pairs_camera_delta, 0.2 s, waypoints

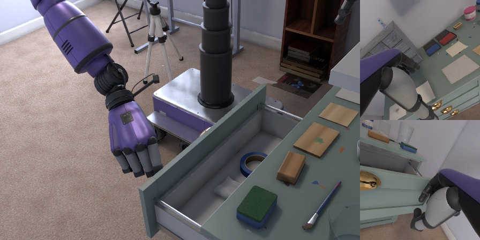R -60 167 1252, 35 86 36, 18 32 -93, 11, tips 30 55 196, 30 109 198, 11 76 130, -17 70 116, -37 69 104. L 639 -322 1375, 6 79 61, -76 -35 54, 168, tips 26 19 216, 37 -182 218, 7 -183 219, -22 -184 213, -49 -181 180. Camera 979, -6 -79 -61

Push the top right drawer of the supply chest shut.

R: position x=+40 y=+22 z=-33 rotation rx=+0.0 ry=-0.8 rz=+0.6 grip=+1 thumb thumb_x=+0 thumb_y=+0 thumb_z=+0 index index_x=+1 index_y=+2 index_z=+0 middle middle_x=+0 middle_y=+1 middle_z=+0 ring ring_x=+0 ring_y=+0 ring_z=+0 little little_x=+0 little_y=+0 little_z=-1 | L: position x=-1 y=+0 z=+0 rotation rx=+0.1 ry=+0.1 rz=+0.0
